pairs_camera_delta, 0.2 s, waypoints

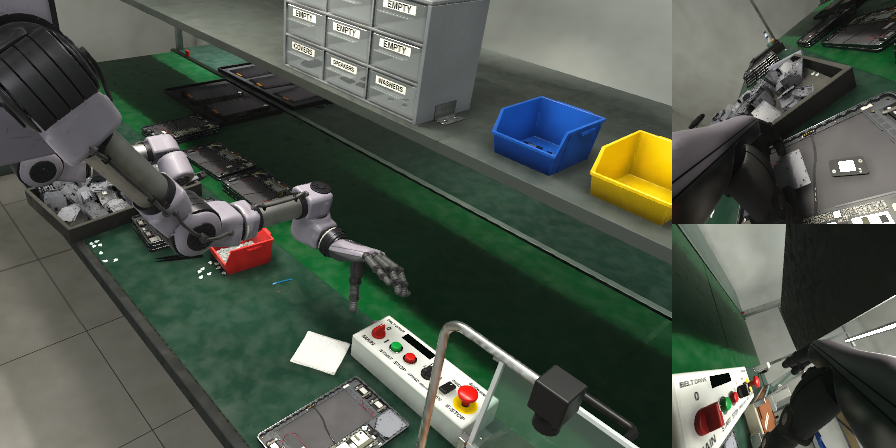R 84 150 1159, 23 94 -26, 84 -33 -44, 96, tips 15 -12 123, 26 105 124, 5 106 125, -16 106 122, -40 102 103. L -477 -15 1615, -6 85 53, 74 39 -55, 24, tips 15 -19 109, 23 -73 109, 5 -43 68, -11 -40 61, -27 -37 55. Base. Camera 1644, 6 -85 -53

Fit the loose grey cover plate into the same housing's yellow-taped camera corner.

R: thumb thumb_x=+0 thumb_y=+0 thumb_z=+0 index index_x=+0 index_y=+0 index_z=+0 middle middle_x=+0 middle_y=+0 middle_z=+0 ring ring_x=+0 ring_y=+0 ring_z=+0 little little_x=+0 little_y=+0 little_z=+0 | L: position x=+6 y=-9 z=-4 grip=-15 thumb thumb_x=+1 thumb_y=-5 thumb_z=-1 index index_x=+0 index_y=+5 index_z=-1 middle middle_x=+0 middle_y=+0 middle_z=-3 ring ring_x=+0 ring_y=-1 ring_z=-3 little little_x=+0 little_y=-1 little_z=-2 | base forward=+0 left=+0 turn_left=+0.0
